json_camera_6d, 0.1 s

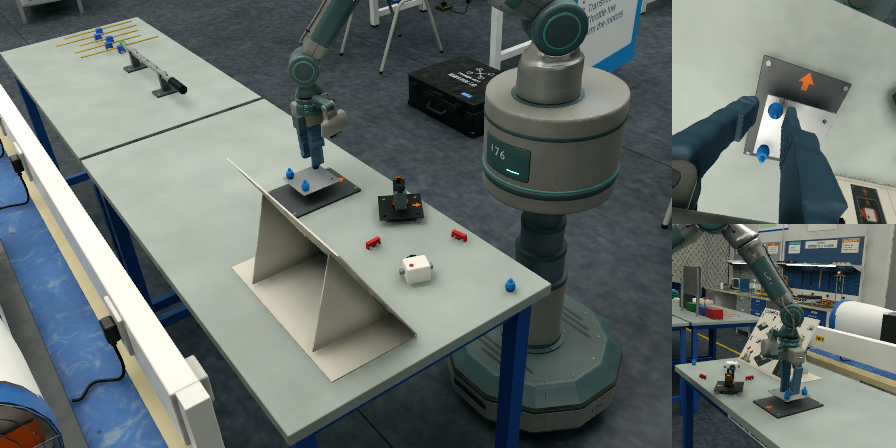R -50 -165 1734, 10 84 54, 55 41 -73, 32. Base. Camera 915, -9 -82 -56
{"arm": {"position": [-0.050, -0.165, 1.734], "rotation": [0.832, -0.369, 0.415, 0.546, 0.408, -0.732], "gripper": 0.032}, "base": [0.000, 0.000, 0.000]}

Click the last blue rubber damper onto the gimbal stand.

{"arm": {"position": [-0.051, -0.181, 1.724], "rotation": [0.832, -0.370, 0.414, 0.546, 0.407, -0.732], "gripper": 0.032}, "base": [0.000, 0.000, 0.000]}
